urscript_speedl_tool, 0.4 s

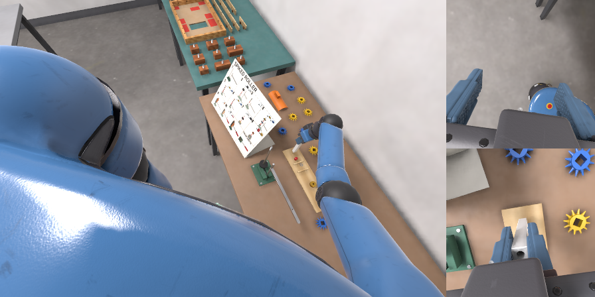R 370 808 454, -9 97 24, 94 0 35, 19. L -365 690 333, 8 91 41, 98 0 -19, 94. Base. Camera 1728, 0 89 45, 100 0 0

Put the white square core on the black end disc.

speedl(in_tool([0.006, 0.000, -0.019, 0.00, 0.00, 0.00]), a=5) # right
rq_move(221) # right
speedl(in_tool([0.010, 0.000, -0.018, 0.00, 0.00, 0.00]), a=5) # left
rq_move(0) # left
set_base([0.000, 0.000, 0.000])
